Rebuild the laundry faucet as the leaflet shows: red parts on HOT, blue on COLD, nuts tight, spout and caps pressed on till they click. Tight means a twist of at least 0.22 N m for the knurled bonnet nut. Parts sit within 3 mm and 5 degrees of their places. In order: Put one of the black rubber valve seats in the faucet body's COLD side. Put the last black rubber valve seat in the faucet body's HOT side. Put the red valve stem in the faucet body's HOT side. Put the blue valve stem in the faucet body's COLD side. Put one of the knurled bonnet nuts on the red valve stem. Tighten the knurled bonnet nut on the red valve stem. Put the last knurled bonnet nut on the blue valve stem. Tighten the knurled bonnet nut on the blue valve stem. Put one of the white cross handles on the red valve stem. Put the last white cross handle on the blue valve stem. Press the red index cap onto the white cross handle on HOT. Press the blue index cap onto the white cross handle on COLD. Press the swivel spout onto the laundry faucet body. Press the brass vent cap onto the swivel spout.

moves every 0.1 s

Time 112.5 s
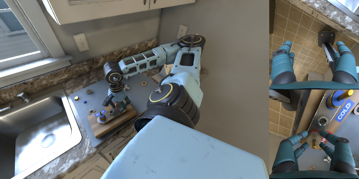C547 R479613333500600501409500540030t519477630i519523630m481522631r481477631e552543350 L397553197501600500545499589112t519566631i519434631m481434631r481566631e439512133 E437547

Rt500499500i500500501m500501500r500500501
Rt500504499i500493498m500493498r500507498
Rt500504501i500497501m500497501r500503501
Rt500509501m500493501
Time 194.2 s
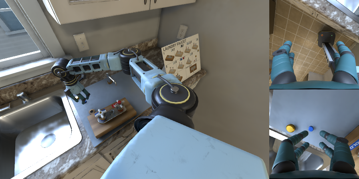C547 R420621347502600498595498468028t519478631i519522631m481522631r481478631e495557351 L397553197501600500545499589112t519566631i519434631m481434631r481566631e440512133 E437547

R493521502
hold
hold
hold
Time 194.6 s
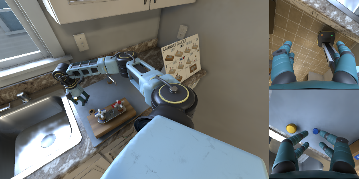C547 R418626347501600499596499474028t519478631i519522631m481522631r481478631e493559349 L397553197501600500545499589112t519566631i519434631m481434631r481566631e440512133 E437547

hold
hold
hold
R503501498
R505503497
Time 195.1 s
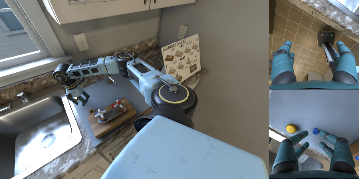C547 R418627347500600499596500474028t519478631i519522631m481522631r481478631e493559350 L397553197501600500545499589112t519566631i519434631m481434631r481566631e440512133 E437547

R505508497
R504511498
R503509499
hold
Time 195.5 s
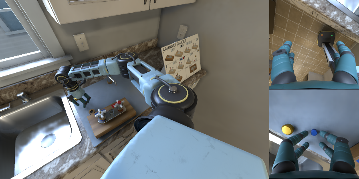C547 R419630347500600499596500474028t519478631i519522631m481522631r481478631e494560350 L397553197501600500545499589112t519566631i519434631m481434631r481566631e440512133 E437547

R502502500
hold
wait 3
R501501500
R501503499t500505500i500495500m500494500r500506500
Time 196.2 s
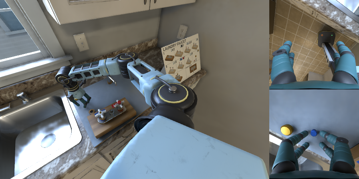C547 R419630347500600499596500474028t519478631i519522631m481522631r481478631e494560350 L397553197501600500545499589112t519566631i519434631m481434631r481566631e440512133 E437547

R501503499t500503500i500498500m500498500r500502500
Rt500505499i500492498m500492498r500508498
Rt500509497i500485495m500484495r500516495
Rt500512495i500481492m500480492r500520492
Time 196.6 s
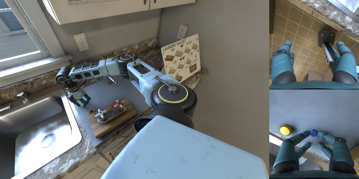C547 R419631347500600499596500474015t519484630i519515629m481514629r481486629e494561350 L397553197501600500545499589112t519566631i519434631m481434631r481566631e440512133 E437547

Rt500510496i500485494m500485494r500515494
Rt500511496i500485494
Rt500510497
hold
hold
